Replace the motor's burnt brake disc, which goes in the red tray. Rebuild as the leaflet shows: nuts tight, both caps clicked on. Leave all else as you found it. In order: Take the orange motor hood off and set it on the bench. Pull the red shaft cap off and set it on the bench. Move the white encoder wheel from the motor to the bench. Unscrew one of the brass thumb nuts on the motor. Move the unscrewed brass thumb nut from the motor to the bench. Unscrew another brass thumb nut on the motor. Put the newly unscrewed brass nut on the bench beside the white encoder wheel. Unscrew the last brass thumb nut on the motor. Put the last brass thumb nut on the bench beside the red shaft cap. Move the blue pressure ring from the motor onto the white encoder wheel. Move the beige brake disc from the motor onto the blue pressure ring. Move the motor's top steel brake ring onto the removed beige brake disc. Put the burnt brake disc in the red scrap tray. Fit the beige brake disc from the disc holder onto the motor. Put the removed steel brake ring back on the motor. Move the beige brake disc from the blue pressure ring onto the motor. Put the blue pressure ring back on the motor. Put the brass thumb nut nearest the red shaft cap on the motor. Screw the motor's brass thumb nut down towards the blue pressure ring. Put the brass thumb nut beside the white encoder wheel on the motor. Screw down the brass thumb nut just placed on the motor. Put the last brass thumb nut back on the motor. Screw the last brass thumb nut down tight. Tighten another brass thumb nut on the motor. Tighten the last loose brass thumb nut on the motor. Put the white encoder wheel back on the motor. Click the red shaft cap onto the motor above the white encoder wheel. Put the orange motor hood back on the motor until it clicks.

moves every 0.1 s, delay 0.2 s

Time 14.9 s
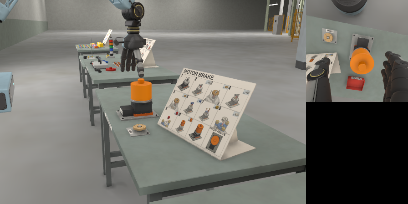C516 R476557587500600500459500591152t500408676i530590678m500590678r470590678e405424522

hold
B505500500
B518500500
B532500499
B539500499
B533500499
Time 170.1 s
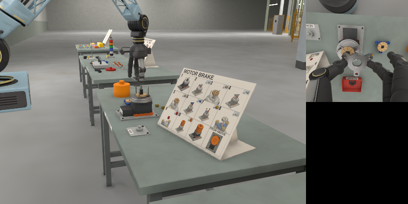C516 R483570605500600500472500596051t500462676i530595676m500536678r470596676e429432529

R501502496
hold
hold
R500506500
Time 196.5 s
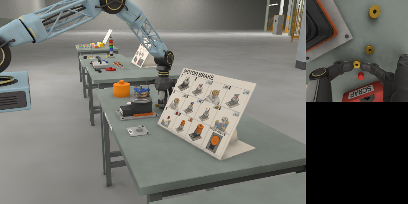C516 R515615620500600500523500597015t500479658i530621661m500518661r470625657e452476553

Rt500504499i500498501r500494505
Ri500499500m500494498r500493505
Rt500505498i500501500r500492506
R500499499t500506498i500501499m500492497r500492505
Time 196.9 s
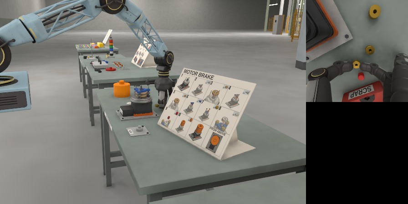C516 R515615620500600500524500597015t500478657i530614666m500517659r470618662e452476553

R500490499t500506497i500500499m500491496r500492505
R500481500t500507497i500496503m500490496r500492505
R500482501i500492505m500490495r500492505
R499493500i500492505r500492504
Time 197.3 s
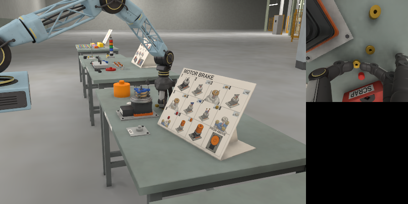C516 R515613620500600500523500597015t500479658i530611667m500517660r470607669e451473552

Ri500496502r500492504
Ri500496502r500494503
R500497499i500496502r500496502
R500486499500502500500
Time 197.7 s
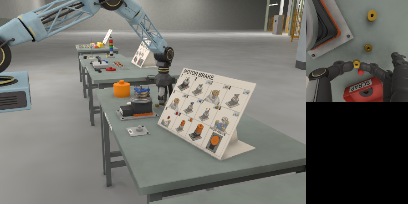C516 R515610620500600500523500597014t500479658i530604672m500517660r470599674e451472552

R499471499500506500500i500496502
R496453497500511500500
R491443493500515500500i500497501
R486439487500519500500
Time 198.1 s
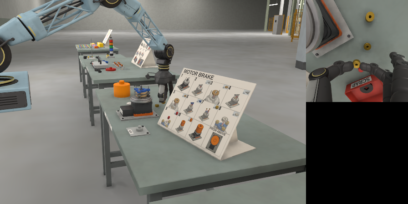C516 R515604620500600500527500596014t500479658i530600674m500517660r470595676e449468551

R481441480500520501500i500497501e474453480
R475450472500521501500e471452476
R468460464500521501500
R460474460499520501500
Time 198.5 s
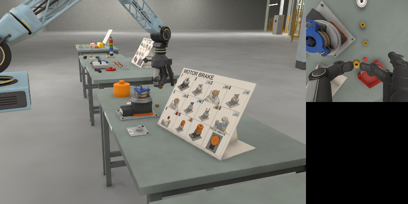C516 R509581615501600500550499587014t500479658i530597675m500517660r470595676e439450546

R457488458499519501500
R459503460499515501500
R464511464499510501500
R475514474499505501500
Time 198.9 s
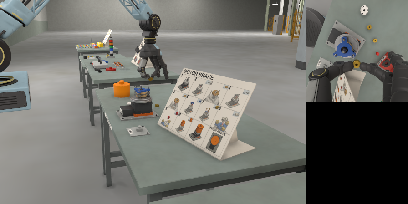C516 R494569600501600501572499569014t500479658i530596676m500517660r470595676e425432536

R485513484
R493508493
hold
hold
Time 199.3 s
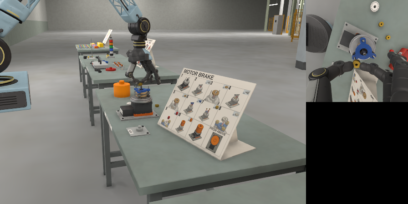C516 R483574589501600500579499562014t500479658i530596676m500517660r470595676e419426533

hold
R500505499
R500511499
R500514499
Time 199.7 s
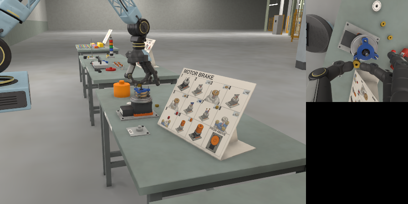C516 R482575589500600500579500562014t500479658i530596676m500517660r470595676e419426533

R500512500500503500500
R500507500500517500500
R500502499500532500500
R500500499500540500500
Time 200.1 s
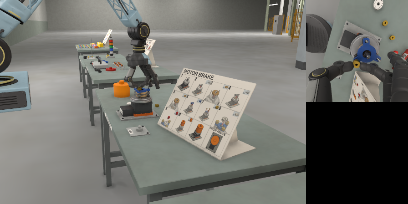C516 R482580589500600500579500561014t500479658i530596676m500517660r470595676e421428534

R500500499500542500500
R500500500500542500500
R500500500500539500500
R500500500500525500500
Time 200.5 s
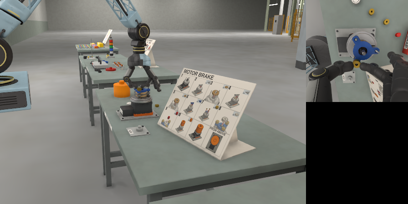C516 R482580588500600500599500514015t500479658i530596676m500517660r470595676e418428539

R500500500500510499500
hold
hold
R501501500t500505497i500499500m500492496
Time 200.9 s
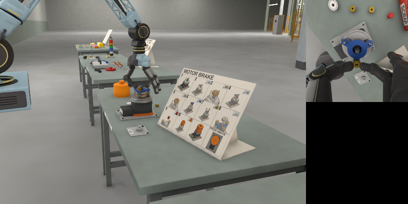C516 R482580588500600500597500477014t500479658i530596676m500517660r470595676e415428543

Rt500502499m500497499
Rt500499500i500501500m500501500
Ri500501500
R500501500t500499500m500502500
Rt500498500m500502500
Rt500496500m500504500
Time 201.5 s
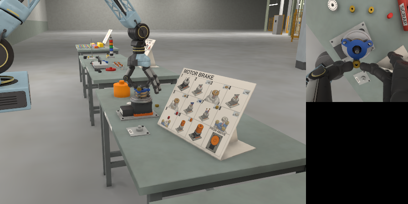C516 R482580588500600500597500477016t500478658i530596676m500518660r470595676e415428543

R500500498t500497500i500503498r500504498
R497501490t500499500i500516491r500515492
R497501482i500520489r500520488
R504501488i500519488r500519488
R512501501i500514490r500515489
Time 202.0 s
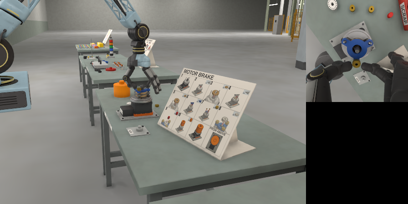C516 R482581587500600500597500477023t500475658i530600674m500521660r470600674e414428543

R513501515i500505495
R508501522i500509492r500506495
R502501524t500506498i500505496
R495502518t500507498i500508493
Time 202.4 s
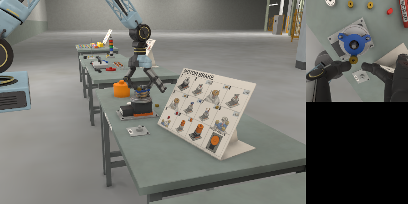C516 R484581585500600500597500477027t500471659i530618663m500522660r470621660e416429542

R486501507t500506498i500504496
R482500497t500502500
R486499486t500499500r500501499
R491500477t500499500m500498499
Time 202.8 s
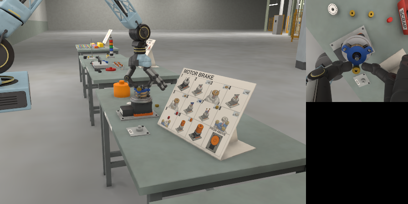C516 R482581593500600500597500477022t500477658i530624658m500522660r470623658e415430546

R498501475t500499500m500493498
R506502481m500491497
R515501493
R518501504m500499499
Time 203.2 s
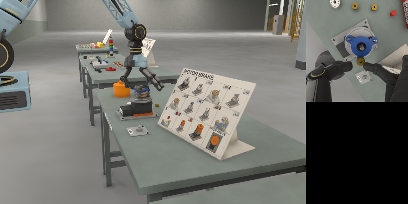C516 R479581586501600500597499477025t500476658i530624657m500525661r470624657e413427542

R514500514m500501500
R509499522m500502501
R503500525t500505499m500501501
R495501519t500507498
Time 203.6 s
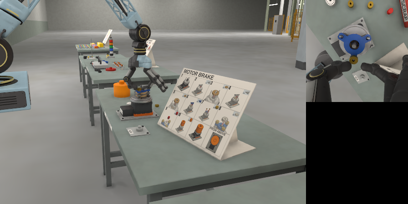C516 R484581585500600500597500477025t500472659i530624657m500520659r470624657e416429542

R487501507t500506498
R483499496t500502499
R486499485t500499500
R491500478t500499500
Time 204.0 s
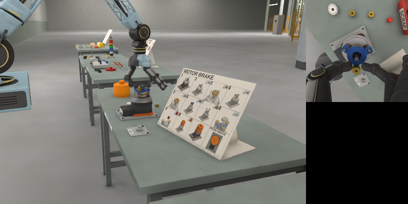C516 R483581593500600500597500477021t500477658i530624657m500522660r470624657e415430546

R499502477m500494498
R507503481m500492497
R516501493m500496498
R518499504m500499500
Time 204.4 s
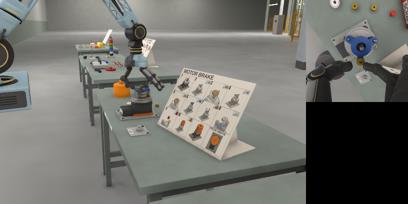C516 R480581585501600500597500477023t500476657i530624657m500523661r470624657e414427542

R514499516m500501501
R509500524
R503502527t500506499
R494503518t500508498
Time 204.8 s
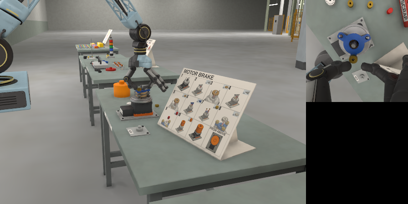C516 R484581585499600500597501477026t500471659i530624657m500521660r470624657e416429542

R485502506
R482500496t500501500
R486500486
R491501478
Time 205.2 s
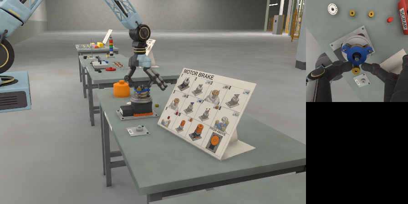C516 R482581593500600500597500477021t500477658i530624657m500521660r470624657e415430546

R498501476m500493498
R505501481m500491497
R515499494
R518499504m500499500
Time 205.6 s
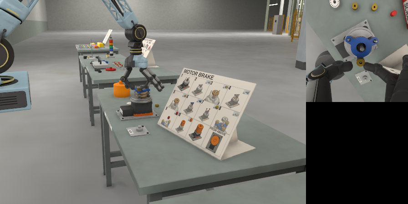C516 R479581586501600500597500477025t500477658i530624657m500525661r470624657e413427543

R514499515
R510499522m500502501
R503501524t500505498m500501500
R495502518t500506498
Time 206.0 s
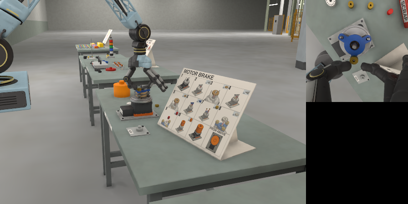C516 R484581586500600500597500477025t500472660i530624657m500520660r470624657e416429543

R486501506t500505498
R482499495t500502499
R486500485t500500499
R492500478500500501500t500499500
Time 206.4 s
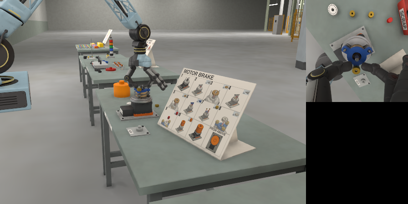C516 R483581593500600500597500477021t500476658i530624657m500521660r470624657e415430546

R499501477m500493498
R507501482m500492498
R515500494m500496499
R518500504m500499500
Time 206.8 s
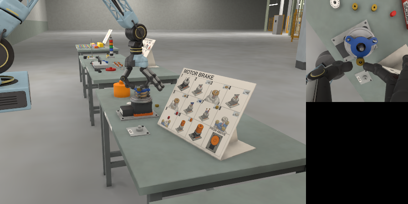C516 R479581586500600500597500477024t500476657i530624657m500524661r470624657e413427542

R514500514m500501500
R510500522t500502500
R503502523t500506498
R495502517t500508498
